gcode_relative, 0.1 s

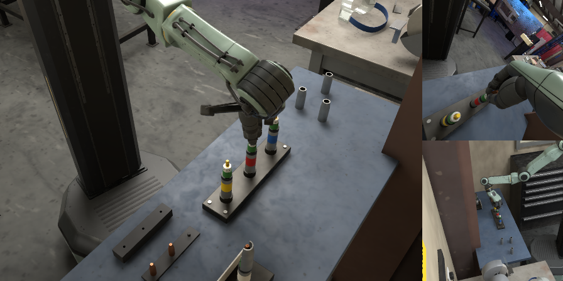R 617 104 152, 1 6 -100, -75 66 3, 0, tips 19 48 148, 31 64 149, 8 70 149, -13 50 71. Base. Camera 1077 -351 767, -57 43 -70, 60 80 0

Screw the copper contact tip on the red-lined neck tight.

G91 G1 X-0.4 Y0.0 Z0.1 A0.1 B0.7 C-9.0 S0.0
